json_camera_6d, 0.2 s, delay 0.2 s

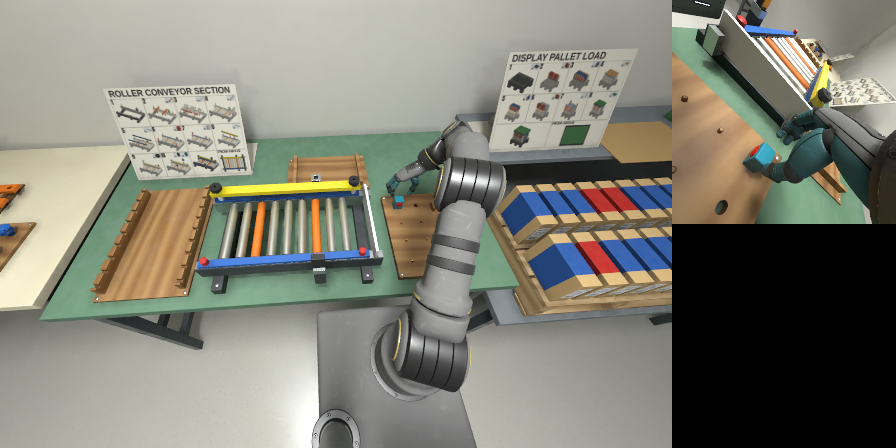R 205 -99 769, -1 57 82, -100 5 -4, 39, tips 13 14 104, 20 65 106, 5 65 106. Base. Camera 1466, 0 -57 -82
{"arm": {"position": [0.205, -0.099, 0.769], "rotation": [0.070, 0.821, -0.566, -0.998, 0.054, -0.045], "gripper": 0.039, "thumb": [0.013, 0.014, 0.104], "index": [0.020, 0.065, 0.106], "middle": [0.005, 0.065, 0.106]}, "base": [0.000, 0.000, 0.000]}

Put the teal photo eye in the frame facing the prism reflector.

{"arm": {"position": [0.204, -0.084, 0.791], "rotation": [0.044, 0.827, -0.560, -0.999, 0.038, -0.022], "gripper": 0.039, "thumb": [0.013, 0.014, 0.104], "index": [0.020, 0.066, 0.106], "middle": [0.005, 0.065, 0.105]}, "base": [0.000, 0.000, 0.000]}
